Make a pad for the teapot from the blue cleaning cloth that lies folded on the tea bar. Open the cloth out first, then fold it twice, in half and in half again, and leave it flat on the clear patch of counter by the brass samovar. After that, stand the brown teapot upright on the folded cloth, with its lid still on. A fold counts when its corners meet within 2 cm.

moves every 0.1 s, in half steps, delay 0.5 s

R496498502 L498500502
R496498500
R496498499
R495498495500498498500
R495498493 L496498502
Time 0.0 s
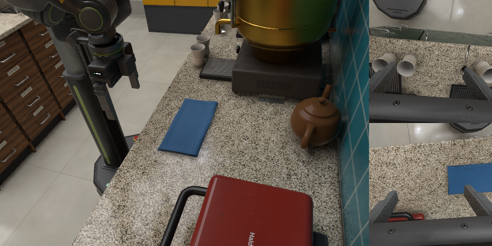C543 R453599385500600500533500595110e397498393 L493599567500600500533500594110e464489606

R493498489500498496500 L496498502
R490498483500496496500
R489500479500496496500
R489502477499496494500
R489502475497494494500
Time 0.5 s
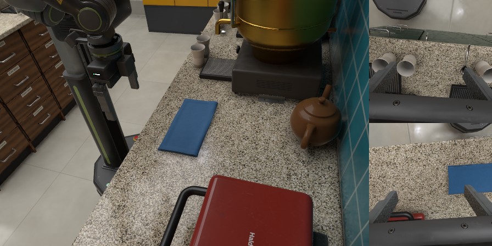C543 R453599384500600500532500595110e395499392 L493599567500600500533500594110e464489606

R488506471497494494500
R490510469497494492500
R490512469497494490500
R492516469495496491500
R494522466495496493500
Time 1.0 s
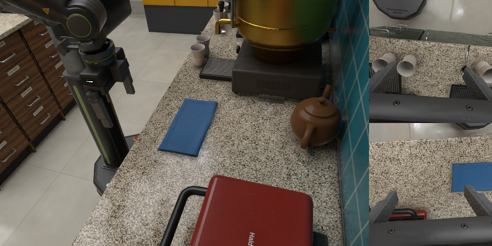C543 R451599379505600500528499596110e387506386 L493599567500600500533500594110e464489606

R498528468495496493500e473578475
R503532471493498491500e475602477
R507536475493498491500
R511538478495500493500
R518542484495502493500
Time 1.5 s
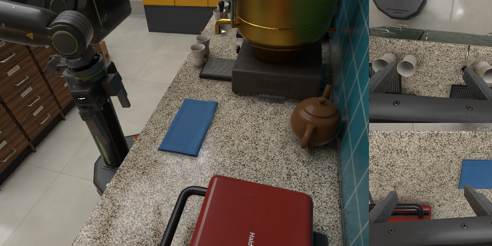C543 R450603370513599497523500597110e374525376 L493599567500600500533500594110e464489606

R525546489495502493500
R532548496495502493500
R541548503495502493500
R546546511495504495500
R549544518498506496500
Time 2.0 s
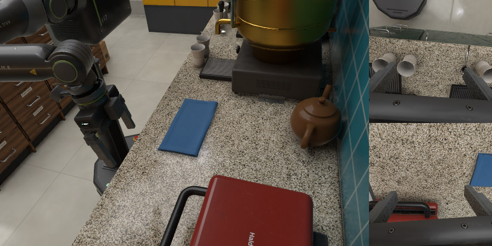C543 R453614362520598493522502598110e368552371 L493599567500600500533500594110e464489606

R552542526500506496500
R555538534500504496500
R557532539500504498500
R558528545500504500500
R557524551502504500500
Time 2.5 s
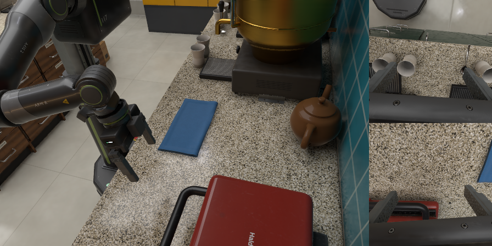C543 R464627361526596489525505597110e376586372 L493599567500600500533500594110e464489606

R553520556502504500500
R549514556502504502500
R547508557
R543504557502502502500
R539502554502502502500
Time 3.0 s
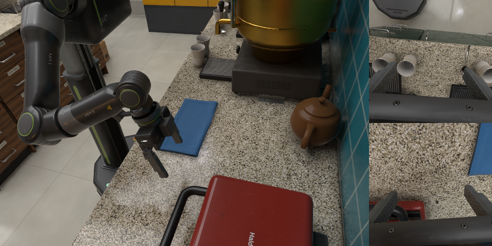C543 R480637371527596488529503596110e396611383 L493599567500600500533500594110e464489606

R534500550502502502500
R528498547502502502500
R523496541502500502500
R518496534502500502500
R513496527502500502500
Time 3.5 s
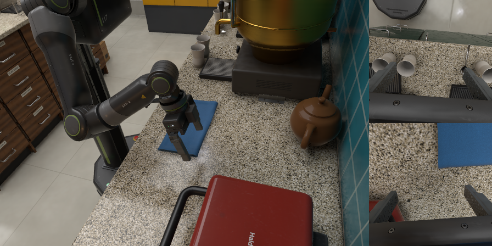C543 R493641387525596490532502595110e415624398 L493599567500600500533500594110e464489606

R508498517
R503498510
R499498504
hold
hold
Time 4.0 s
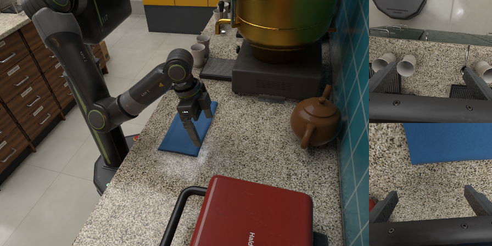C543 R501640398523597491532501595110e427628410 L493599567500600500533500594110e464489606

hold
hold
hold
R496498499
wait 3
R516496498494490499495
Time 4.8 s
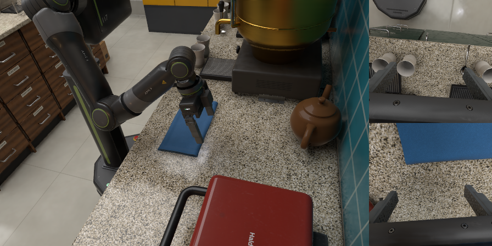C543 R502640400523597492532500595110e429628412 L493599567500600500533500594110e464489606

R534492494488480497488
R545492490483474496500
R551490488481472494486
R553490487481470494500
R553490489481468494494
R553490489479468495500
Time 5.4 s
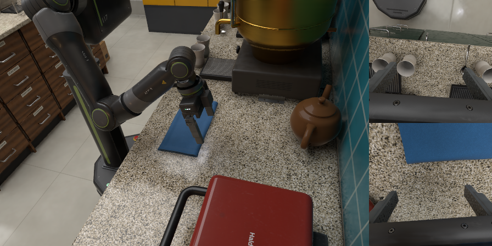C543 R503640399524597491530502596110e430628412 L493599567500600500533500594110e464489606

R553488487479470495493
R553490489479470495500
R553490489479468495493
R553490489481468494500
R553488489481470494493
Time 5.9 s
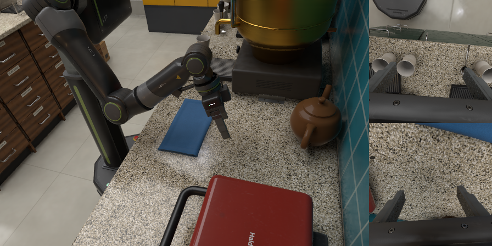C543 R517638396531593482503518598085e439625416 L493599567500600500533500594110e464489606

R553488489481470492500
R553488489481470492493
R553488489479470495500
R553490491479468495493
R553490491481468494500
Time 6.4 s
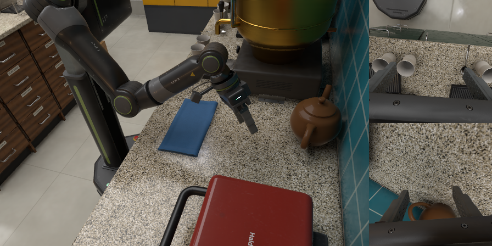C543 R533635393542588476475536590071e446622419 L493599567500600500533500594110e463489606

R553488489481470494494
R551486490481470494500
R547488492481472494496
R539492493483476494500
R530494496487482496500
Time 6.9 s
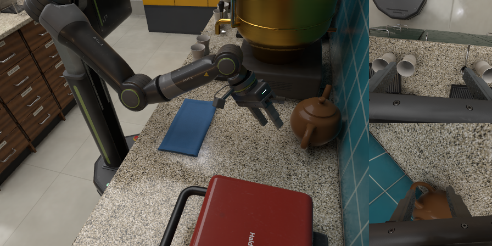C543 R549633390554580474454554570050e453616420 L493599567500600500533500594110e463489607

R514494498494490499500
hold
hold
R496498499
R498500498
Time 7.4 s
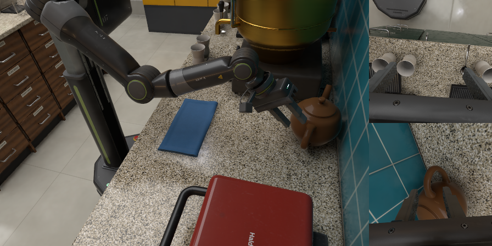C543 R563631388564573477440566545040e459609419 L493599567500600500533500594110e463489607

R508510497
R517522494
R523528491500500498500
R523528491
R519524492
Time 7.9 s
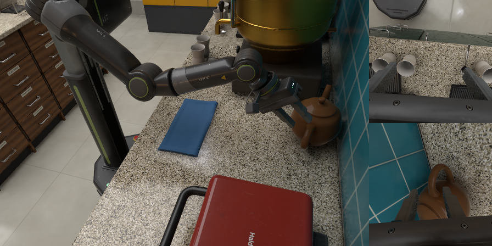C543 R565630388565572478439568541040e460608419 L493599567500600500533500594110e463489607

R513518494
R506510497
hold
hold
R496498500500500500470
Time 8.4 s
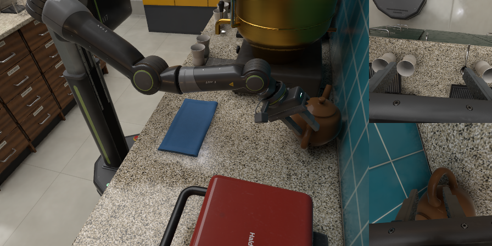C543 R571637386566572478439568541040e464603420 L493599567500600500533500594110e463489607

R496498499
hold
hold
hold
hold
hold
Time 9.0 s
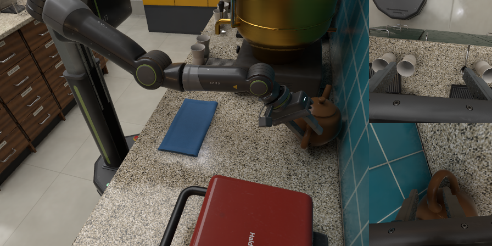C543 R573639385566572477439568541040e467599420 L493599567500600500533500594110e463489607

hold
R494496501500500500500
hold
hold
R484496504498508500500
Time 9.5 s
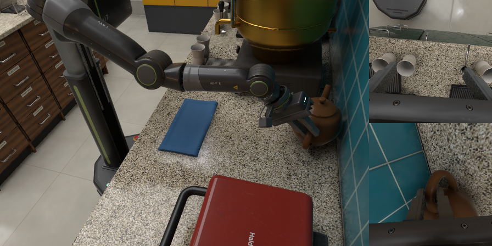C543 R573640385566572478439568541018e467599420 L493599567500600500533500594110e463489607

R472494505498516500500
R465494506498522502500
R463494507498526502500
R460496505498530502500
R458498505500530502500
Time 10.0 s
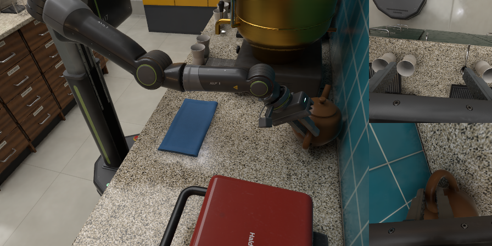C543 R573640385566572477440568542018e467599420 L493599567500600500533500594110e463489607

R456498505500530502500
R454498506500530500500
R453496508500530500500
R451496508500532502500
R451496508500530500500
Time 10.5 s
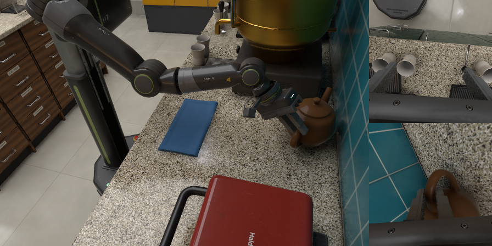C543 R565639386559572462451569553017e462609425 L493599567500600500533500594110e463489607

R449496508500528500500
R447496509502526500500
R449496508500524500500
R457496509500520500500
R465496506502514500500
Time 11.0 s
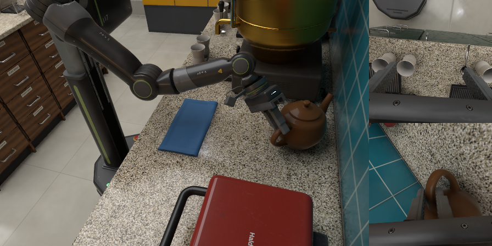C543 R553639389545572446469569566017e458616431 L493599567500600500533500594110e463489607

R478496503
R492498501500502500500
hold
hold
R498500498502500500523
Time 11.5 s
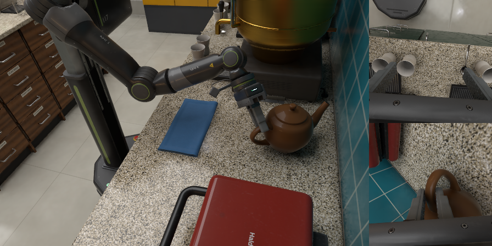C543 R541639391531571437485569571017e454622437 L493599567500600500533500594110e463489607

hold
hold
R498498500
hold
hold
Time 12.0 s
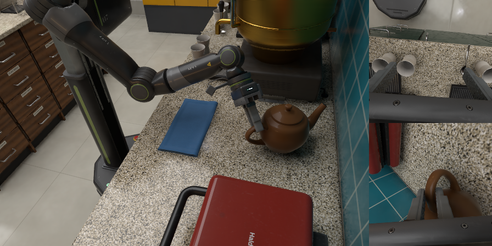C543 R538639391529572436487569571017e454623437 L493599567500600500533500594110e463489607

R494496503500500500504
R486480518
R478462535500502498500
R470466538505508495500
R466480534511516493503
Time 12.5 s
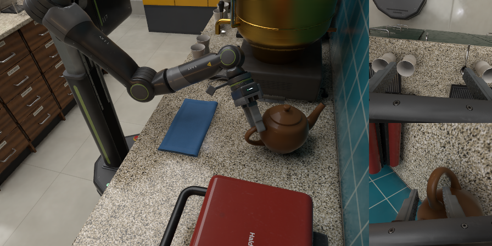C543 R538639391529572437487568572040e454622437 L493599567500600500533500594110e464489607

R463496527517522490500
R462506519518526486500
R462512517520526485500
R462512517520526485500
R464510517518528486500
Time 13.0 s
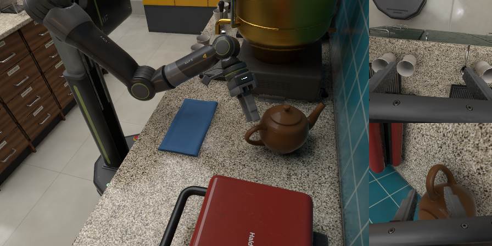C543 R535633398528573437490567573044e453624441 L493599567500600500533500594110e463489607

R464512519521526487504
R462512519521526487500
R462512517518526486505
R464512519520526485500
R464512519521526487500
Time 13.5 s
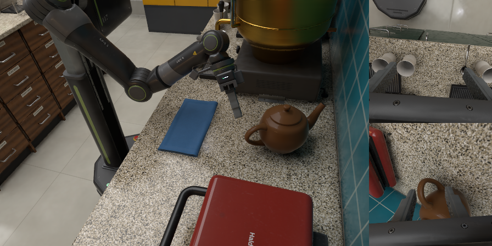C543 R525634404524580444516553583047e449628444 L493599567500600500533500594110e463489606

R464512517519526488500
R464512519520526485500
R464510519520526485500
R464510517520526485503
R464510519520526485500
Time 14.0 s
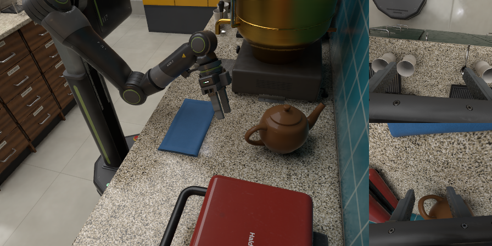C543 R515638409523586454543533584052e444632445 L493599567500600500533500594110e464489606

R464512519519526488504
R464512519519526488500
R466510518520526485500
R466510518520526485500
R466510518520526485500
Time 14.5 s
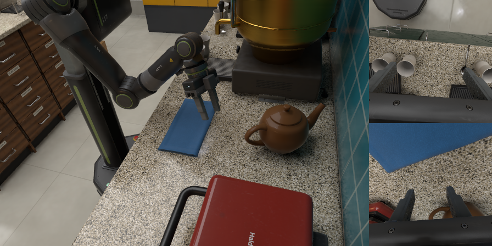C543 R506641415524591465566511574052e436636446 L493599567500600500533500594110e464489606

R466510518520526485500
R466510518519526488504
R466510516519526488500
R468508516518524486500
R473506513515520488500
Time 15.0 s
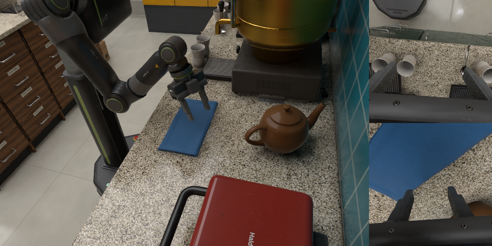C543 R497644420529593476583488555056e427641447 L493599567500600500533500594110e464489606

R481506510511514493500
R489504505508508497500
hold
hold
hold
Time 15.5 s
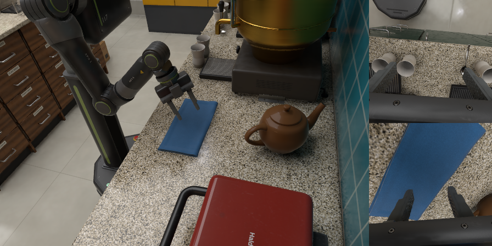C543 R488647425536592485590469529056e415644449 L493599567500600500533500594110e464489606

hold
hold
hold
Re496494502 Le509494495
Re493488505 L496498500e513490494
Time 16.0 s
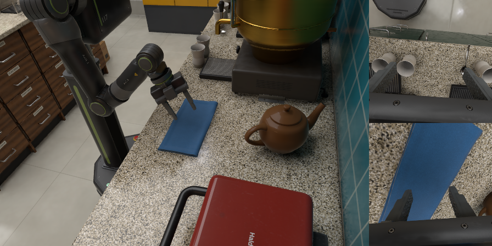C543 R486648427538591487591465521060e412645450 L493599567500600500533500594110e464489606

Le517488492
hold
hold
L498498500
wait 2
L496496500
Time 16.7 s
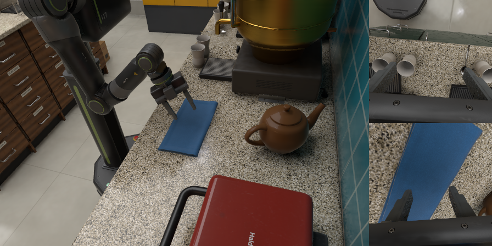C543 R486648427538591487591465521060e411644451 L493599567500600500533501594110e465488606

R498500498e496494502 L496492500e502494500
Re491488505 L496484500e504484498
Re487478510 L496476500e503476496
Re483474510 L496470499e503470496
Re481470512 L496466499e505466493
Re481464512 L498464500e503462496
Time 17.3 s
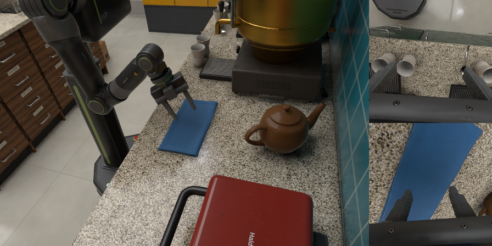C543 R486648427538591487591465521060e411644451 L493599568500600500533500594110e465488606

Re481464512 L498462500e503460496
Re483464510 L496460500e503460496
Re483464510 L496462499e503460496
Re487466508 L496464499e503464496
Re491470505 L496470500e503470496
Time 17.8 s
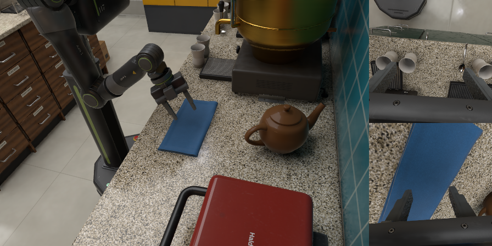C543 R486648427538591487591465521060e407638453 L493591568500600500533500594110e465481606

R498498498e493476505 L498476500e504476498
Re496484502 L498482500e501484496
Le501490496
L496496499
hold
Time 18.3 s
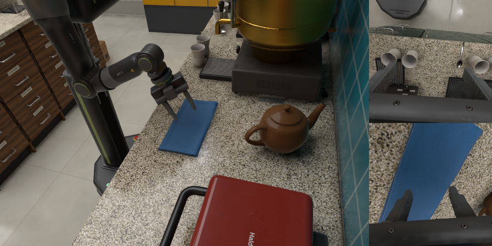C543 R486648427538591487591465521060e402628456 L493581568500600500533500594110e465471606

hold
hold
R498508500503500510500
R498518500507498523500
R498522498510498529500
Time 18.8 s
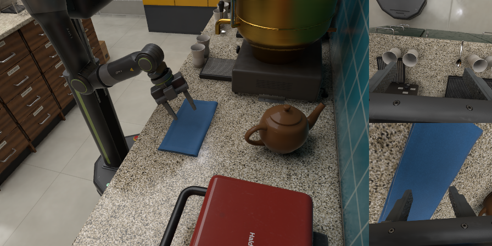C543 R486648427538591487591465521060e401624457 L493579568500600500533500594110e466467605

R498522496510500529500
R498522498510500529500
R496520499509500527500
R496516499509500523500
R496510500506498517500
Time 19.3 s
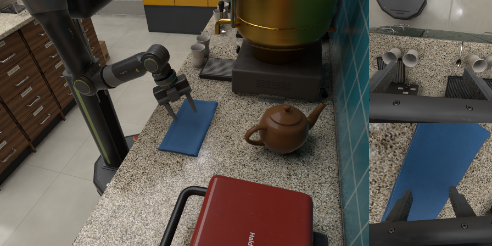C543 R486651427528596490594474521060e404624454 L493578568500600500533500594110e465467605

R496504499503498510500
hold
hold
R498500500
hold
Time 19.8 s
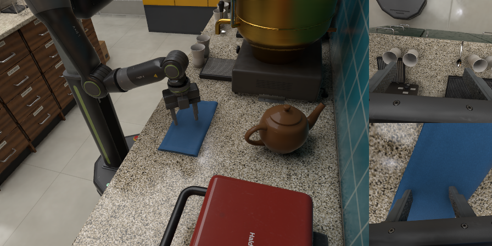C543 R486657426503600499598497519060e415622446 L493578567500600500533500594110e465467605

R498504500
R498508500
R498510498
R498508498
R498508498
R496508500
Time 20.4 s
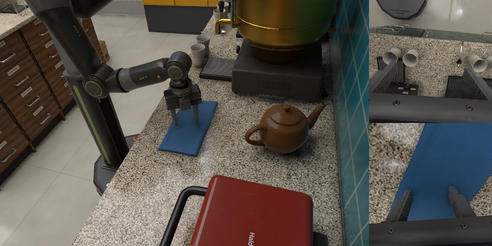C543 R486657426501600500598500520060e417621445 L493578567500600500533500594110e465467605

R496510500
R498512498
R498498498
hold
hold
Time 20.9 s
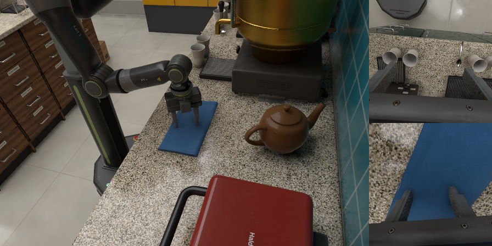C543 R486660426501600500598499520060e417621445 L493578568500600500533500594110e465467605

hold
hold
hold
R483500494
R467500490
